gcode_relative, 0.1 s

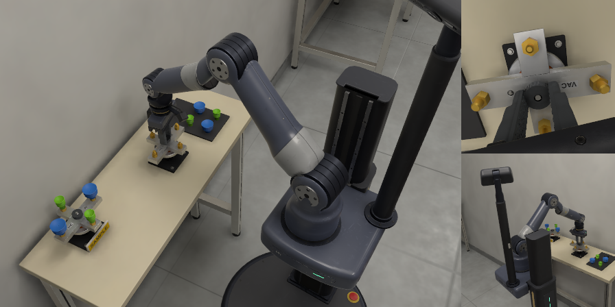R 19 -537 952, 0 0 -100, 97 25 0, 26. Base. Camera 801 223 2062, -56 -37 -74, -55 84 0

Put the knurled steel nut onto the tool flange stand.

G91 G1 X0.0 Y0.0 Z0.0 A0.0 B0.0 C0.0 S0.5
